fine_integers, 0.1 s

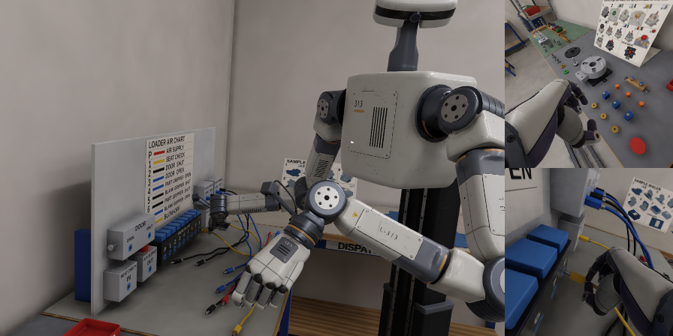R 290 -686 43, 16 -37 -91, -67 -72 17, 0, tips 16 36 107, 19 50 109, 7 46 62, -10 43 56, -22 42 51. L 524 197 228, 20 -29 -93, -82 -57 0, 18, tips 17 -24 106, 17 -70 107, 6 -44 74, -10 -40 66, -22 -39 60. Base. Camera 804 788 574, -41 -90 -16, -91 41 7
29045,-68629,4273,26308,-9883,4190,0,1569,3566,10735,1928,5036,10918,668,4551,6196,-1023,4348,5569,-2188,4167,5056,52382,19721,22835,26009,-13584,4797,1842,1720,-2351,10636,1723,-7009,10714,642,-4376,7393,-1017,-4028,6580,-2176,-3872,5985,0,0,0

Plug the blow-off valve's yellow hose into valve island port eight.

29293,-68915,4312,26311,-9879,4191,45,1869,5075,9872,2230,3579,9751,668,4552,6146,-1037,4379,5495,-2167,4239,5020,52388,19726,22832,26011,-13585,4796,1860,1720,-2261,10641,1722,-7004,10717,617,-4393,7353,-1024,-4049,6538,-2153,-3866,5983,-7,-1,2
